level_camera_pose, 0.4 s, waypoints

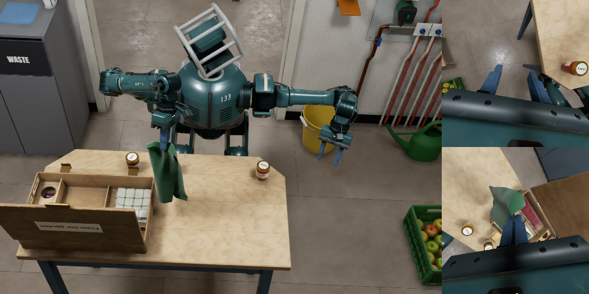R -144 1223 1070, -8 90 -42, -40 -42 -82, 3. L 436 1405 1175, -17 92 -34, -90 0 45, 50. Base. Camera 1586, 2 75 66, 100 -3 0
R464806517492590458460458418003 L609851544483592466410500545050 B500500500

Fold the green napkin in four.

R446803515492589455482455413000
